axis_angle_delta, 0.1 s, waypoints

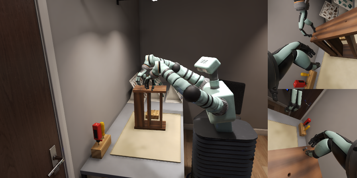R 612 18 398, 0 0 -100, 71 70 0, 20, tips 13 23 104, 20 56 105, 6 55 105. L 527 160 408, 4 -4 -100, -76 64 -6, 30, tips 13 -18 104, 18 -60 106, 3 -61 105. Base. Camera 362 1444 821, 20 -93 -31, -98 -20 -4

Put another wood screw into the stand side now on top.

right position: -0.3 -3.1 0.6; rotation: 0.79 -0.15 -0.60 5.4; gripper: 2.0; thumb: 0.0 0.0 0.0; index: 0.0 0.0 0.0; middle: 0.0 0.0 0.0
left position: 0.0 0.0 0.0; rotation: 0.85 -0.14 -0.51 0.5; gripper: 3.0; thumb: 0.0 0.0 0.0; index: 0.0 -0.1 0.0
base: 0.0 0.0 0.0
